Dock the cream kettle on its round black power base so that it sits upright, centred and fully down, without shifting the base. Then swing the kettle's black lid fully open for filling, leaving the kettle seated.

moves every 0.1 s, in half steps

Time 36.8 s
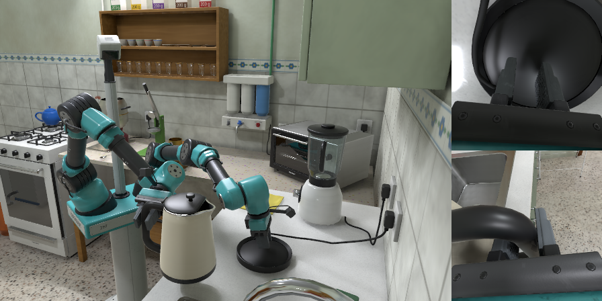C517 R443618453476534409403496525024 L532656490521598501472507404028

L500454500
L500456500
L500474500
L499490502
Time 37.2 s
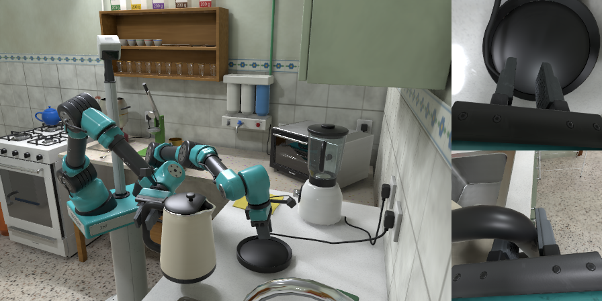C517 R443618453476534409403496525024 L532649490521598501472507404028

hold
hold
L505502489499502498522
L510504480494504492540
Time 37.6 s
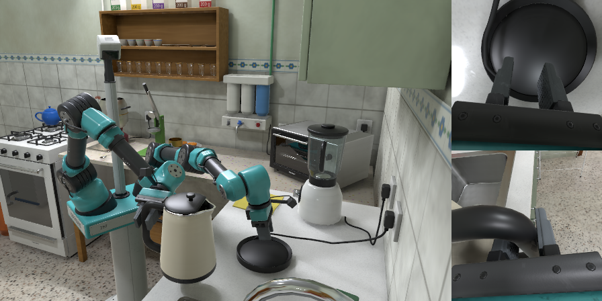C517 R443618453476534409403496524024 L533649488523597500471507405038

L508510477491506489538
L509504482487506488540
L509512484489506489540
L507514490490506491533
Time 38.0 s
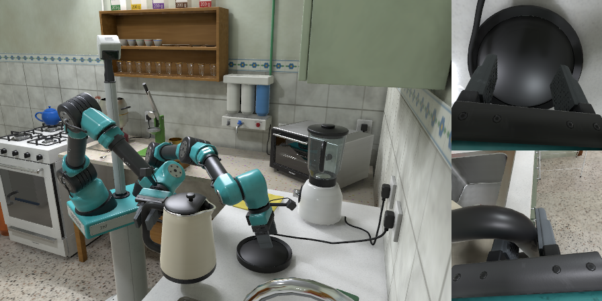C517 R443618453476534409403496525024 L535652484531595491467502406074

L502524492493504494500
L501526498
L500530500
L500526500
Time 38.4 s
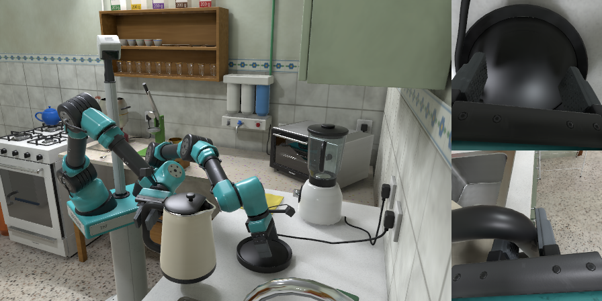C517 R443618453476534409403496525024 L535657484533594489466501406094

L500516500
hold
hold
L500500500
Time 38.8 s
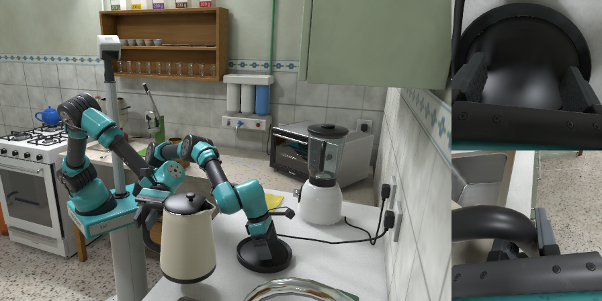C517 R443618453476534409403496525024 L535659484533594489466500406094

hold
L500506500
L500512500
L500514500
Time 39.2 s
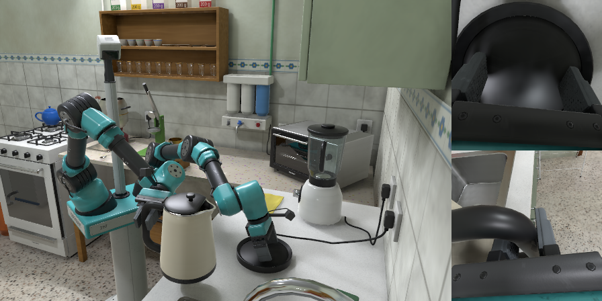C517 R443618453476534409403496525024 L535660484533594488466500406094

L499514502
L499520502
L500522500
L500524500
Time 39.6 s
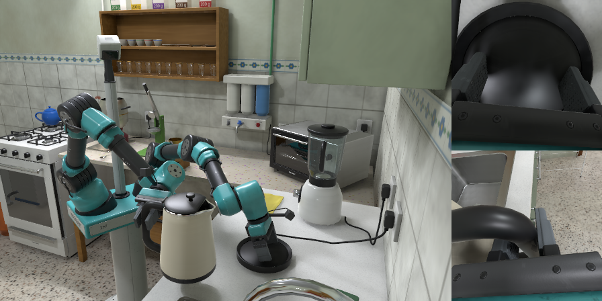C517 R443618453476534409403496525024 L535660484533594488466500406094

L499526502
L501526502500496500500
L501526502501492502500
L501526502501488502500
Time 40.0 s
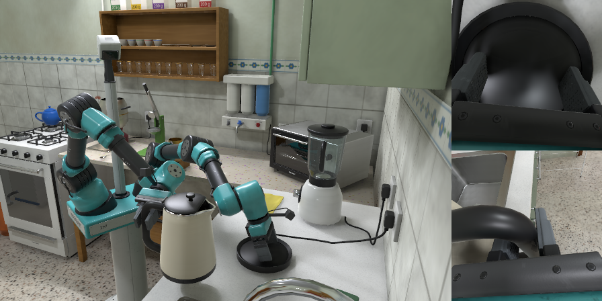C517 R443618453476534409403496525024 L535660484533594489469500405094

L501526502500486500500
L502526501500484500500
L502526501500486500500
L502526501500488500500
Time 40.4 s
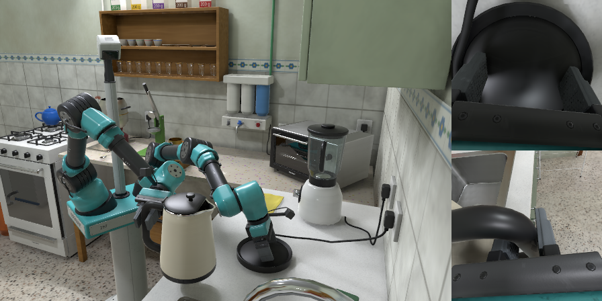C517 R443618453476534409403496525024 L535660484534594492476500403094

hold
hold
L500508500
L499488502
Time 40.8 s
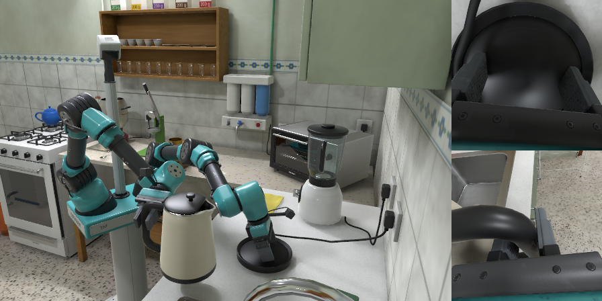C517 R443618453476534409403496525024 L535660484533594493478500402094

L500466500500496500500
L502446501
L500446500
L499442502
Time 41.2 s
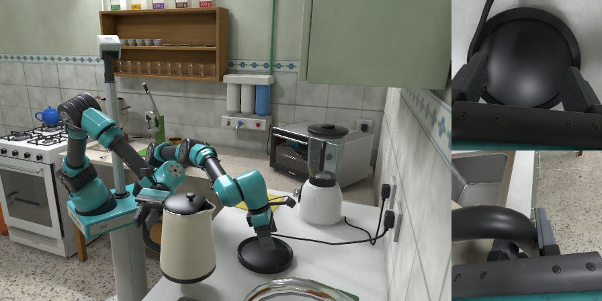C517 R443618453476534409403496525024 L535649484534594493479500402094

L498454508503510497500
L500464516504520493500
L500476523505528491500
L500486529503532490500
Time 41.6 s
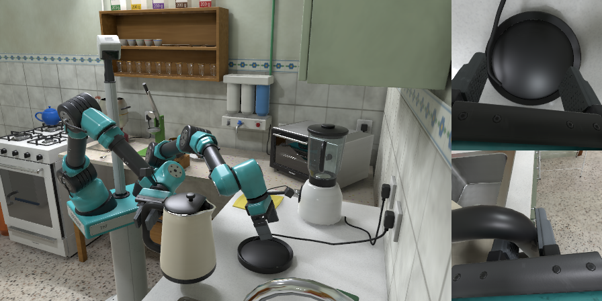C517 R443618453476534409403496525024 L535642488537592490464505407094

L500492531501534490500
L498496531499534489500
L496500528496534491500
L498500529494534492500
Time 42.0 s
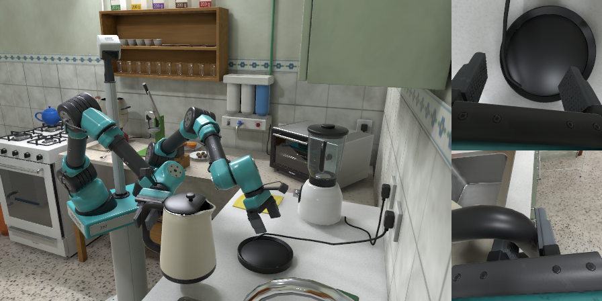C517 R443618453476534409403496525024 L535642495540589478441507419094

L499502527492534492500
L497502526490534493500
L497504526487534494500
L497506524488534492500
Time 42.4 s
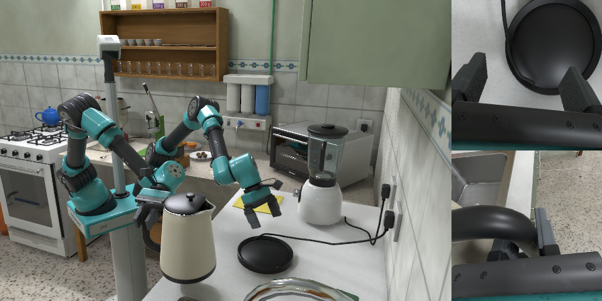C517 R443618453476534409403496525024 L534643500538584461423505437094

L497508524488534492500
L494508521487534494500
L497510520485534496500
L497510518482532497500
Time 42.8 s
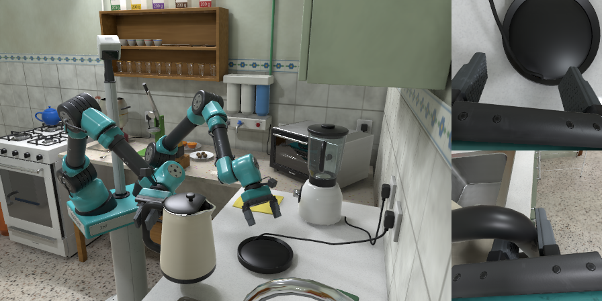C517 R443618453476534409403496525024 L533645505529577444409504458094

L497512518482532497500
L495514517483532495500
L494516515482530497500
L494518513480530498500
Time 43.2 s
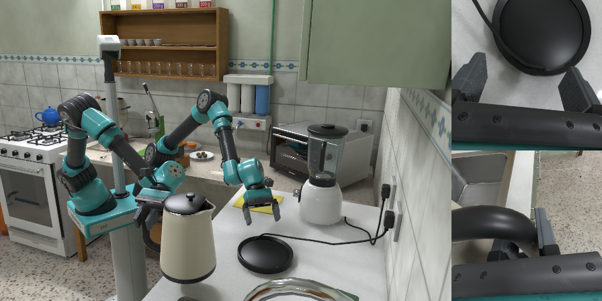C517 R443618453476534409403496525024 L532647508516568428402502480094

L493522510480530498500
L494524507482528499500
L495528503485522500500
L498534499489516501500
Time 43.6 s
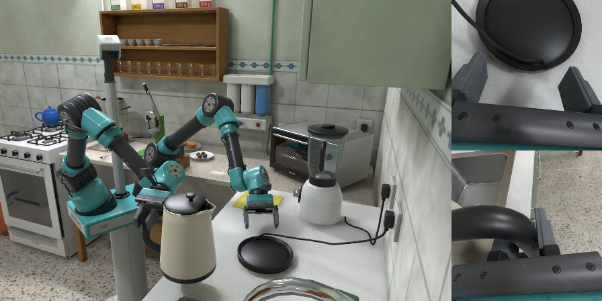C517 R443618453476534409403496524024 L531653509502558419400501499094

L499534496496510501500
L500530494
L498516493501500502500
L501506498
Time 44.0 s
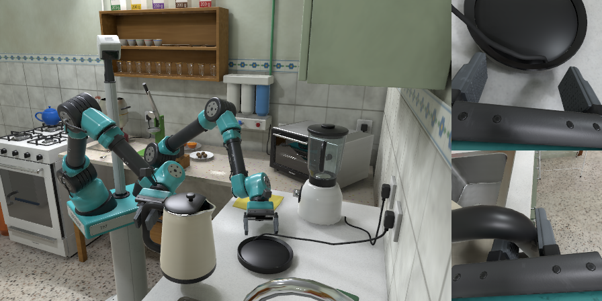C517 R443618453476534409403496525024 L531658508499558418400500501094

hold
L500500500
R503494503
R517494507497496489500 L501504496
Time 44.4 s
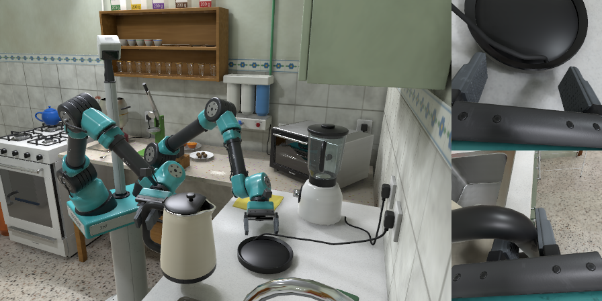C517 R444618453476534409403496524024 L531659508499558418400500501094

R535494510497494489500 L502508492
R553496513498490491500 L503510490498500499500
R568496515498484491500 L503510490
R579496514496478491500 L501508488
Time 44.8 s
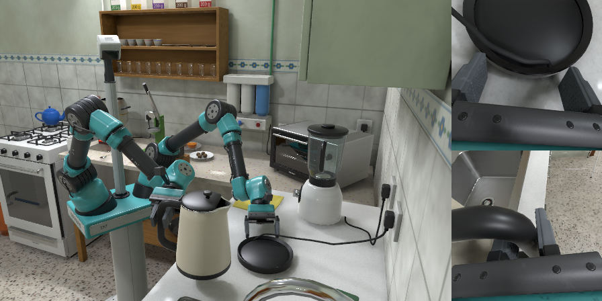C517 R456618456485534407401497515024 L532661506499557418400500501094

R584496513497474489500 L501504488
R589498510498470491500 L500500492
R588498506498468491500
R582502502500468492500 L500500500
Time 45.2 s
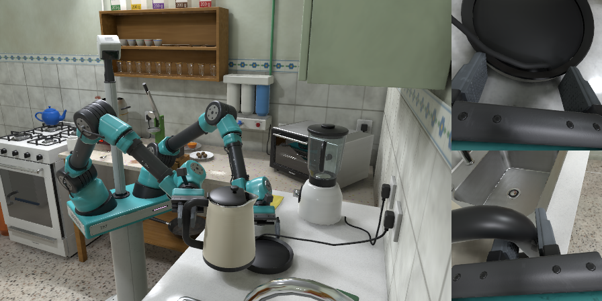C517 R475619457506533406400497493024 L532661504499557418400500501094

R579502499500468492500
R579504499500468492500
R579506499501468490500
R577508501502468492500
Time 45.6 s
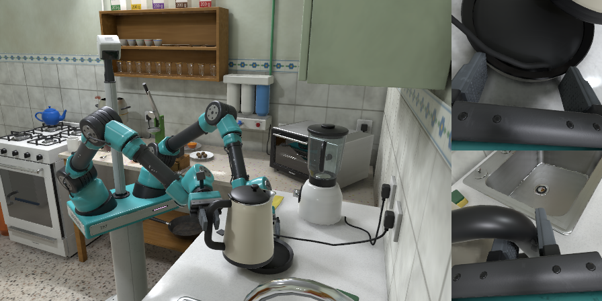C517 R493621457528532410405497469024 L532661504499557418400500501094

R570508501502470492500
R561510505502478492500
R552514508503484490500
R539516511
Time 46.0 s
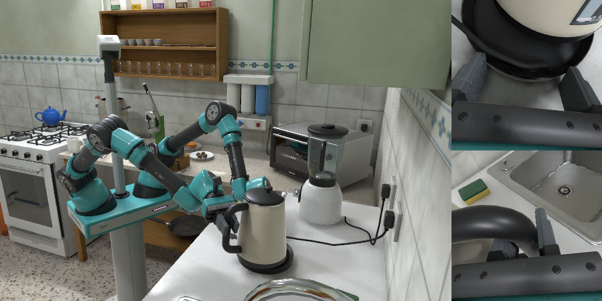C517 R505625458541531415411496455024 L532661504499557418400500501094

R524514509
R514506508
R503496503508500492500
R500494500
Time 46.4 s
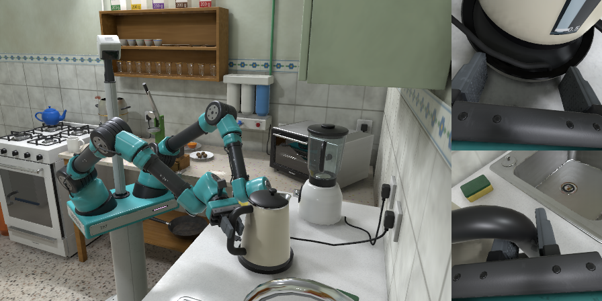C517 R508627459541533415411496455024 L532661504499557418400500501094

hold
R499494502507500491500
R499494502 L500500500
R501496502
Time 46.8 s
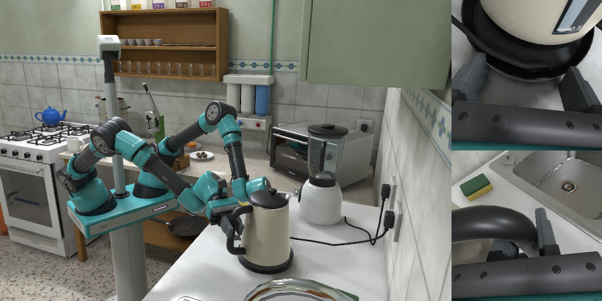C517 R508627459541534415411496455024 L532661504499557418400500501094

R503500505507500491500
R502502509
R503504511
R503504511
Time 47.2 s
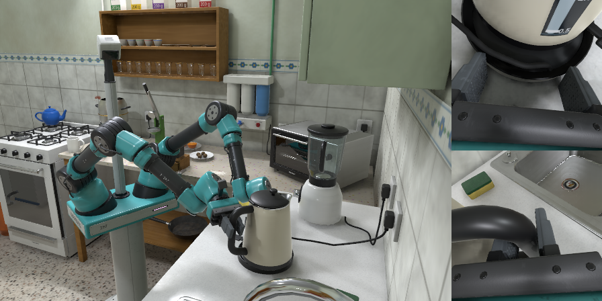C517 R509628461542534416411497455024 L532661504499557418400500501094

R501504511
R501506511
R504510509
R506510510
